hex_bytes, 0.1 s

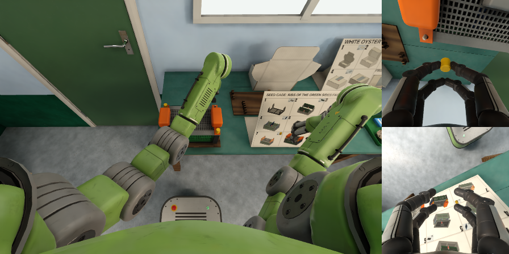R 457 576 270, 0 100 0, -91 0 42, 34, tips 19 -25 146, 18 25 147, -18 26 146, -18 -26 146. L 75 579 530, -5 92 38, -99 0 -13, 13, tips 18 14 146, 18 -15 146, -18 -6 143, -18 5 142. Base. Head 0 60. Camera 1561, 0 87 50, 100 0 0

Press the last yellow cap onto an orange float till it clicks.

800800800800800800B9C80080080080080080080080080080080080086874A7F18287EE86DFFF800800800800800800800800800800800800800800800800800
